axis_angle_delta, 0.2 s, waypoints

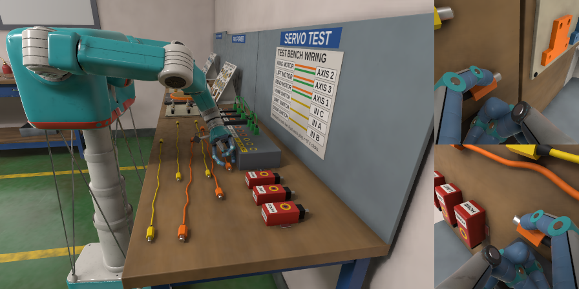R 514 -165 863, 32 -64 -70, 53 73 -42, 0, tips 0 26 78, 28 0 123, 0 28 123, 15 0 92. L 456 438 864, 12 70 -70, -71 56 43, 0, tips 0 -26 78, 28 0 123, 0 -28 123, 15 0 93. Base. Camera 425 -950 1256, 5 92 -39, 100 -6 0

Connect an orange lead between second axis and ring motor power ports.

right position: 0.0 0.0 -0.8; gripper: 0.1; thumb: 0.0 -0.2 0.7; index: 0.0 0.0 0.0; middle: 0.0 0.0 0.0; ring: 0.3 0.0 -0.8
left position: 0.0 -0.1 -0.8; rotation: -0.80 0.06 -0.60 0.2; thumb: 0.0 0.2 0.5; index: 0.0 0.0 0.0; middle: 0.0 0.0 0.0; ring: 0.3 0.0 -0.9
base: 0.0 0.0 0.0
